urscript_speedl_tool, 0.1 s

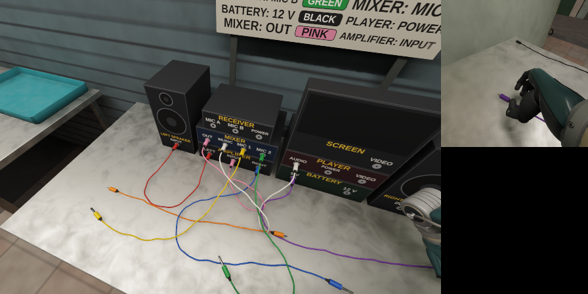R 613 606 116, 53 85 4, 8 0 -100, 13, tips 18 27 106, 18 67 108, 6 43 74, -10 40 66, -22 39 59. Base. Camera 651, 0 74 67, 100 0 0

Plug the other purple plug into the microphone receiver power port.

speedl(in_tool([-0.002, -0.001, 0.006, 0.00, 0.00, 0.00]), a=5)
rq_move(222)
set_thumb([0.000, 0.000, 0.000])
set_index([0.000, 0.000, 0.000])
set_middle([0.000, 0.000, 0.000])
set_ring([0.000, 0.000, 0.000])
set_little([0.000, 0.000, 0.000])
set_base([0.000, 0.000, 0.00])
